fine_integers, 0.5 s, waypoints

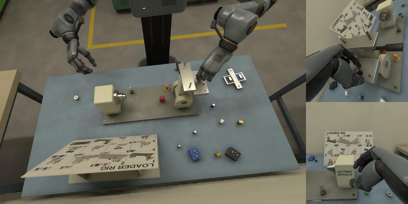R 398 -352 193, 40 54 -74, 91 -33 26, 29, tips 17 24 124, 26 69 125, 6 70 125, -13 40 66. L 516 144 198, 2 -5 -100, -70 71 -5, 13, tips 17 -26 124, 25 -66 125, 6 -43 72, -13 -40 64. Base. Camera 851 -76 752, -40 -1 -92, 10 99 -5
39793,-35216,19315,-21834,-16937,-10308,2887,1710,2415,12366,2555,6925,12469,560,6981,12461,-1310,4018,6647,51596,14365,19779,-11877,29031,-828,1260,1712,-2566,12399,2526,-6625,12485,560,-4327,7169,-1316,-4022,6410,0,0,0

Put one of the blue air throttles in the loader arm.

39795,-35225,19313,-21834,-16937,-10308,2902,1721,2424,12367,2554,6930,12467,560,6975,12465,-1334,4056,6619,51604,14364,20482,-11878,29029,-823,1736,1659,-2301,12400,2526,-6929,12486,560,-4359,7424,-1329,-3994,6612,2,0,-3
